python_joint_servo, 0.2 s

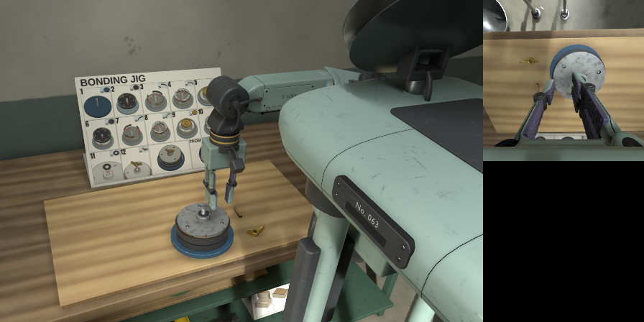R joints 46 110 -65 136 -58 91 -86, 478 145 131, 0 0 -100, -2 100 0, 30. Torso joints 612. Base. Camera -271 462 726, 77 -37 -52, -39 -92 8
arm.servo_j([0.801, 1.925, -1.133, 2.377, -1.017, 1.594, -1.500])
arm.gripper.move(0.030)
torso.move(0.612)
base.move(0.000, 0.000, 0.000)

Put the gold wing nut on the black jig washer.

arm.servo_j([0.828, 1.902, -1.113, 2.392, -1.016, 1.616, -1.336])
arm.gripper.move(0.034)
